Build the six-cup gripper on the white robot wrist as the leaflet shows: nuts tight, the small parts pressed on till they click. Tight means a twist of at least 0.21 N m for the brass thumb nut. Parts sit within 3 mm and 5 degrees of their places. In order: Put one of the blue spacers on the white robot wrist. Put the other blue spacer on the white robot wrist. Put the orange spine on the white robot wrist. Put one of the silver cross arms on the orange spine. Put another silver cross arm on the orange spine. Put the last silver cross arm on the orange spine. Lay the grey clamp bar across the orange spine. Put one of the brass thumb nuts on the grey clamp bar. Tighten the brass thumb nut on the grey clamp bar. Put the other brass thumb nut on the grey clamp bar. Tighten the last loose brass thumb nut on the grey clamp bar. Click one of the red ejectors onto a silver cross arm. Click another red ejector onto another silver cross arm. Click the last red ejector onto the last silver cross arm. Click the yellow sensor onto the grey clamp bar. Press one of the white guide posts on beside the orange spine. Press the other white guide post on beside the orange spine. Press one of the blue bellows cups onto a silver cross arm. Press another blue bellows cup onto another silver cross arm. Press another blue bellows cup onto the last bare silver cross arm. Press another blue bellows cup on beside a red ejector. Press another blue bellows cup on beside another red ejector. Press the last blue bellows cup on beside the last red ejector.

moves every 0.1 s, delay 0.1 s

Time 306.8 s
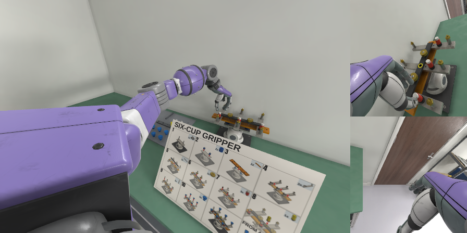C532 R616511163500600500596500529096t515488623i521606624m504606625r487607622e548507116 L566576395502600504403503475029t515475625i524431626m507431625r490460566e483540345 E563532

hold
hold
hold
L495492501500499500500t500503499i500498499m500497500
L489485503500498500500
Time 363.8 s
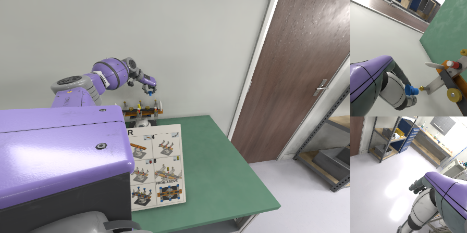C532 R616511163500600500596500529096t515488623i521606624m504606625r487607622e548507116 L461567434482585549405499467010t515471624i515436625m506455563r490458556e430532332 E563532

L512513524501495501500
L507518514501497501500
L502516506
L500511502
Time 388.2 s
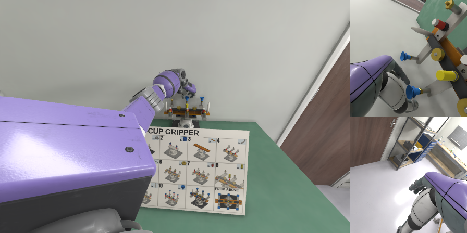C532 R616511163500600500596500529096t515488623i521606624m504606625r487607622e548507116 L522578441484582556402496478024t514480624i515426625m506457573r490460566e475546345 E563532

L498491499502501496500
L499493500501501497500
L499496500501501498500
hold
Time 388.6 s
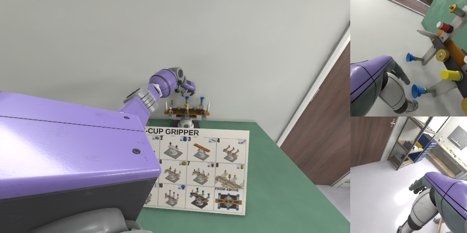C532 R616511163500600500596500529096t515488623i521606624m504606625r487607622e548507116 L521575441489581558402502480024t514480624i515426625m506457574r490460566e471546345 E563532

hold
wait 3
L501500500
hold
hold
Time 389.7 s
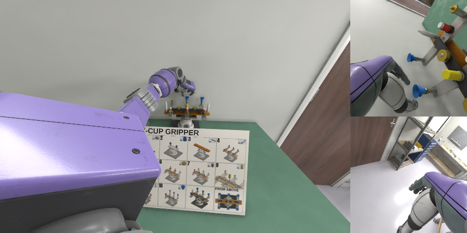C532 R616511163500600500596500529096t515488623i521606624m504606625r487607622e548507116 L522574441490581558402503480020t515477624i515428625m506457574r490460566e471546345 E563532

L500501501t500489500i501511500
Lt500497499i500503499
L500502500t501486496i502513496m500499498r500500498
L500502500t500498500i500503500m500499500r500500501
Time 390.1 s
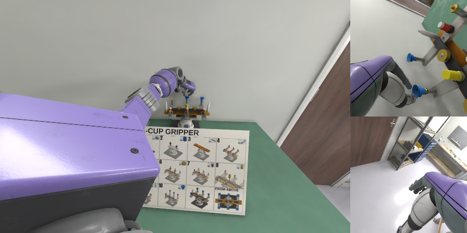C532 R616511163500600500596500529096t515488623i521606624m504606625r487607622e548507116 L522575441490581558402502480003t515466624i516440624m506457574r490460566e472546345 E563532

L500503500i500499502r500500501
L500505500t500504501i499496501m500500501
L500507500t501488496i502512496m500500498r500500498
L499508500t502489497i502511496m500500497r500500497
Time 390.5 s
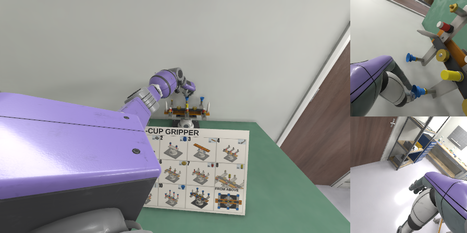C532 R616511163500600500596500529096t515488623i521606624m504606625r487607622e548507116 L522576441491581558402503480000t514463623i516442625m506456574r490460566e471546346 E563532

L499509501t502487496i502514495m500500497r500500497
L498509501t501492497i502511496m500500497r500500497
Lt501494498i502509497m500500497r500500497
Lt499508503i499496502m500501504r500500504
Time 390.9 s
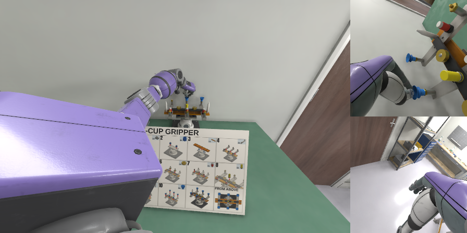C532 R616512163500600500596500529096t515488623i521606624m504606625r487607622e548507116 L522576442491581559402504480000t515456622i516446624m506456570r490460562e471547346 E563532

Lt500508503i499495502m500501504
L499508501t500510502i499491502r500500504
L500504501499500501500t501515501i498484502m500500501
L501498500500500500500t501522500i498476501
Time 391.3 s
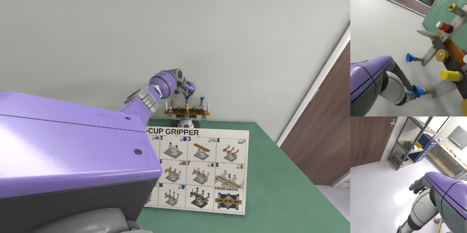C532 R616512163500600500596500529096t515488623i521606624m504606625r487607622e548507116 L522576441491581558402504480000t514463624i516444624m506457574r490460566e471547346 E563532

L500488499500499499500t502523500i499472500e494493501
L496478496499498499500t500510500i500489499
L486476487498494498500t500501500i501501500
L476481479496490496500i500506500
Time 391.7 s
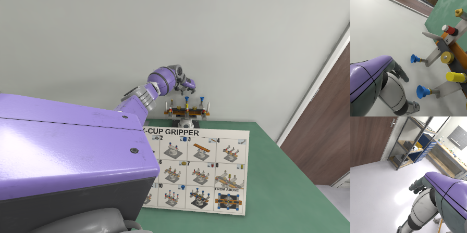C532 R616511163500600500596500529096t515488623i521606624m504606625r487607622e548507116 L521570440491581558403504478032t515485624i515419625m506457574r490460566e469545345 E563532

L470490474495487495500i500505500
L469499471494485495500t500499500
L471507470494485495500
L469510470493484496500e459462480
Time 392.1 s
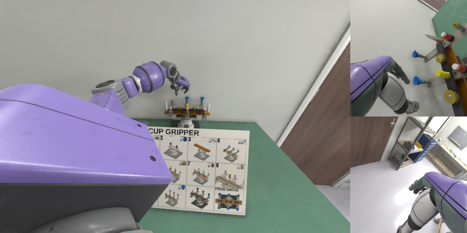C532 R616511163500600500596500529096t515488623i521606624m504606625r487607622e548507116 L509567429485585550409508459027t515482624i515425625m506457574r490460566e449538342 E563532

L468512470493484496500e467466480
L466513471494484496500e470470478
L465513473495484497500
L464514474495483498500
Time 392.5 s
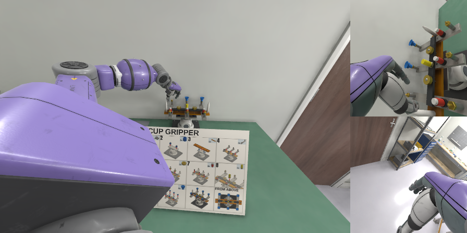C532 R616511163500600500596500529096t515488623i521606624m504606625r487607622e548507116 L495572416480590539421509439027t515482624i515425625m506457574r490460566e433523333 E563532

L463514475495483498500
L464514476495483499500
L463515478495483499500
L463516480496483500500
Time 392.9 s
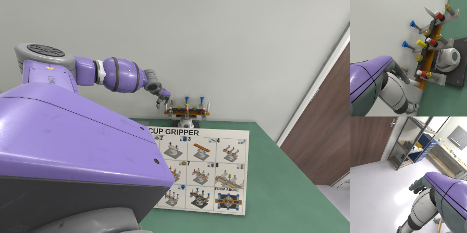C532 R616511163500600500596500529096t515488623i521606624m504606625r487607622e548507116 L480578405474592528439507421027t515482624i515425625m506457574r490460566e425514325 E563532

L463516483496483500500
L463517484496483501500
L461517486497482502500
L461517487497482502500e493499492
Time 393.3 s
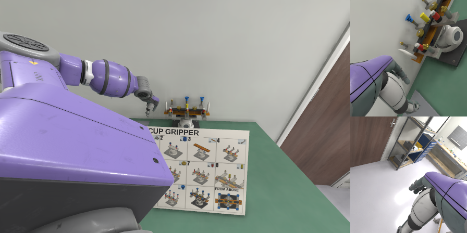C532 R616511163500600500596500529096t515488623i521606624m504606625r487607622e548507116 L464585398468593516460502408027t515482624i515425625m506457574r490460566e421510319 E563532

L460517488498483502500
L459517489498483503500
L459516488498483504500
L458516488498483504500
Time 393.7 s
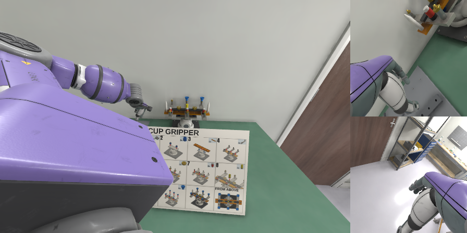C532 R616511163500600500596500529096t515488623i521606624m504606625r487607622e548507116 L446592392463593505484498401027t515482624i515425625m506457574r490460566e419509316 E563532

L458517488499483504500
L458517489499483505500
L459517489499484506500e499505502
L458518489499484506500e500507503
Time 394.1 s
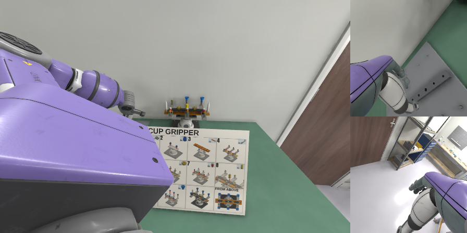C532 R616511163500600500596500529096t515488623i521606624m504606625r487607622e548507116 L429599387457590493509497400027t515482624i515425625m506457574r490460566e418509315 E563532

L458518489499484506500e501507505
L459516489500484507500e502507506
L460515489500485507500
L463514489500486507500
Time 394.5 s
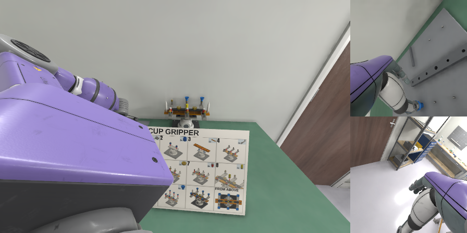C532 R616511163500600500596500529096t515488623i521606624m504606625r487607622e548507116 L411606382452586482532498405027t515482624i515425625m506457574r490460566e418511316 E563532

L467511491500488506500
L474510494500491505500
L480507496500493504500
L485506497500495504500
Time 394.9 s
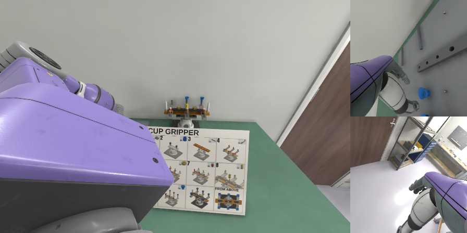C532 R616511163500600500596500529096t515488623i521606624m504606625r487607622e548507116 L398610378449582474546501411027t515482624i515425625m506457574r490460566e419514319 E563532

L492503498
hold
hold
hold
L500506501
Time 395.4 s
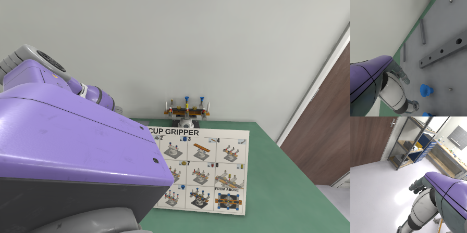C532 R616511163500600500596500529096t515488623i521606624m504606625r487607622e548507116 L395612377448581473549502413027t515482624i515425625m506457574r490460566e420516321 E563532

L499513501
L499517502501499500500
L499517502
L500515501500500500500
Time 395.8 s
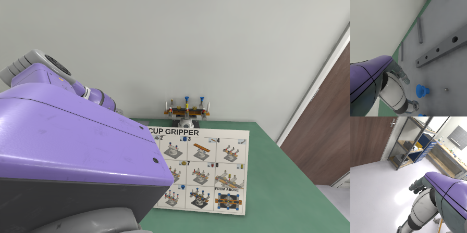C532 R616511163500600500596500529096t515488623i521606624m504606625r487607622e548507116 L395616378448581473549503413027t515482624i515425625m506457574r490460566e421518323 E563532

L500513500
L501510500
L500508500
hold
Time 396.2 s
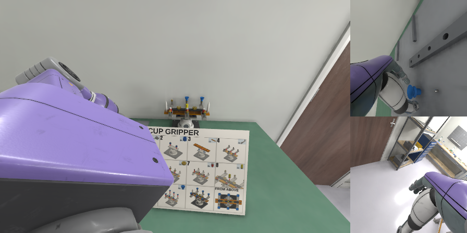C532 R616511163500600500596500529096t515488623i521606624m504606625r487607622e548507116 L395621378448581473550503413027t515482624i515425625m506457574r490460566e423522325 E563532

hold
L500500500
hold
Lt500498500i500502500
L500499499t500496500i500505500
Lt500496500
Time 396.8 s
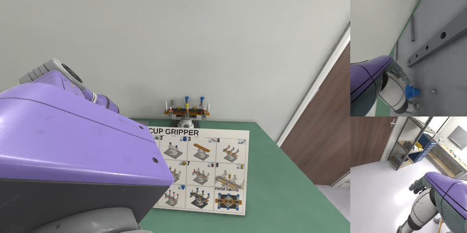C532 R616511163500600500596500529096t515488623i521606624m504606625r487607622e548507116 L395623378448581473549503413025t515481624i515426625m506457574r490460566e424522326 E563532

L500499499t500496500i500505500
Lt500496500i500505500
Lt500496500i500505500
Lt500496500i500505500
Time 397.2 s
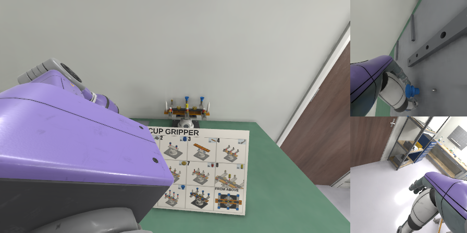C532 R616511163500600500596500529096t515488623i521606624m504606625r487607622e548507116 L395622378448581473549503413017t516476624i515432625m506457574r490460566e424522326 E563532

Lt499496500i500505500
Lt499496500i500505500
Lt500497499i500504499
Lt501490497i501511496m500500498r500500498
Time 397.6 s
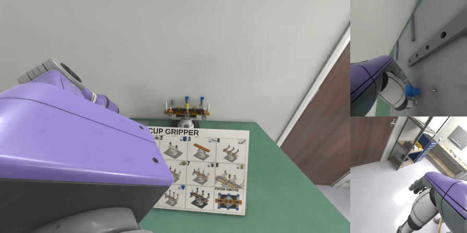C532 R616511163500600500596500529096t515488623i521606624m504606625r487607622e548507116 L395622378448581473549503413013t515474625i515435626m506457574r490460566e424522326 E563532

Lt502483495i503517494m500500497r500500497
L500499500t502482495i503517494m500500497r500500497
L501495500t502481495m500500497r500500497
L501490500t502482495m500500497r500500497
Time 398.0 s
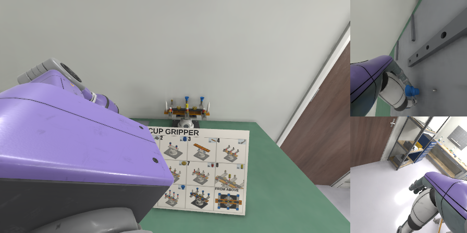C532 R616511163500600500596500529096t515488623i521606624m504606625r487607622e548507116 L395622378448581473549503413011t515473624i516437625m506457571r490460563e424522326 E563532

L500484500m500500497r500500497e493492491
L500482500m500500497r500500497e492490489
L500483500
L500487500m500500497r500499497
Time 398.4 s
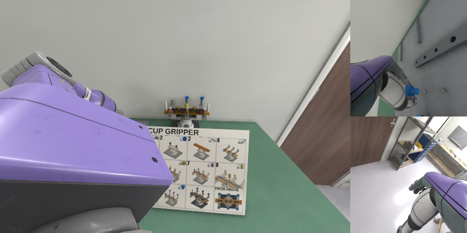C532 R616511163500600500596500529096t515488623i521606624m504606625r487607622e548507116 L395615378448581473549503413011t515472624i516437625m506457567r490460559e421519323 E563532

L500493500
L500497500
Lm500499498r500499499
L500500500
hold
